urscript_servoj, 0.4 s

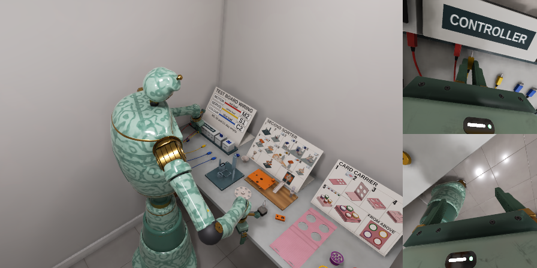R joints 20 60 -56 102 75 -79 62, 315 -355 62, 0 0 -100, 0 -100 0, 110. L joints 7 37 -4 76 60 -86 40, 403 488 55, 19 7 -98, 35 -94 0, 12. Torso joints 538. Base. Camera -132 -1001 1300, 27 73 -63, 94 -33 2
servoj([0.3540, 1.0499, -0.9802, 1.7779, 1.3066, -1.3842, 1.0772]) # right
rq_move(0) # right
servoj([0.1275, 0.6537, -0.0627, 1.3342, 1.0450, -1.4925, 0.7046]) # left
rq_move(228) # left
set_torso([0.538])
set_base([0.000, 0.000, 0.0000])

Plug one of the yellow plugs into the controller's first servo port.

servoj([0.1392, 0.6428, -0.0729, 1.3010, 1.0229, -1.4598, 0.6833]) # left
rq_move(255) # left
set_base([0.000, 0.000, -0.0001])
